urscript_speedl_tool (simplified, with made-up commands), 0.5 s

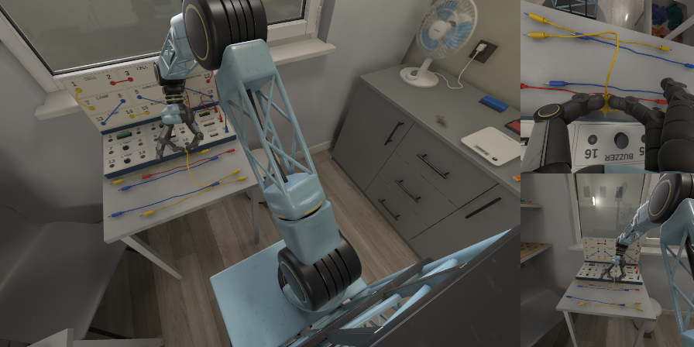R -292 620 577, 9 83 -55, -88 -20 -44, 4, tips 0 -16 159, 30 98 175, 0 11 160, -30 96 176. Base. Camera 692, 0 80 60, 100 0 0

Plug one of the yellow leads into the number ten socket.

speedl(in_tool([-0.043, -0.030, 0.030, -0.06, 0.10, 0.04]), a=5)
rq_move(255)
set_thumb([0.000, 0.000, 0.000])
set_index([0.000, -0.003, 0.001])
set_middle([0.000, 0.000, 0.000])
set_ring([0.000, 0.000, 0.000])
set_base([0.000, 0.000, 0.000])
